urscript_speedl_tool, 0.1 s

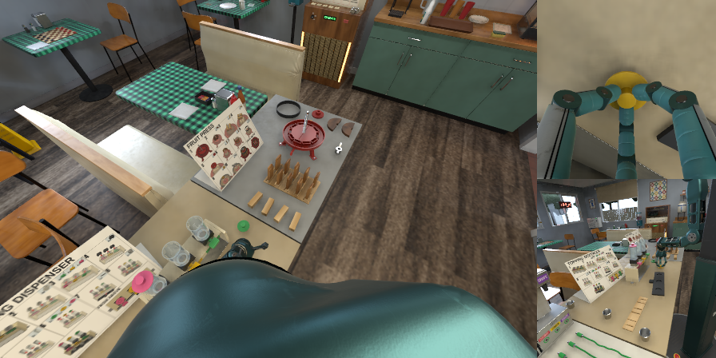R -101 893 212, 0 100 0, -26 0 -97, 16, tips 0 -16 151, 14 8 152, -14 8 151. Base. Head -25 55. Camera 923, 0 82 57, 100 0 0

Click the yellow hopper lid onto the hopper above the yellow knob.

speedl(in_tool([-0.011, 0.000, -0.095, 0.00, 0.00, 0.00]), a=5)
rq_move(252)
set_thumb([0.000, 0.000, 0.000])
set_index([0.000, 0.000, 0.000])
set_middle([0.000, 0.000, 0.000])
set_base([0.000, 0.000, 0.00])
set_head([0.00, 0.00])
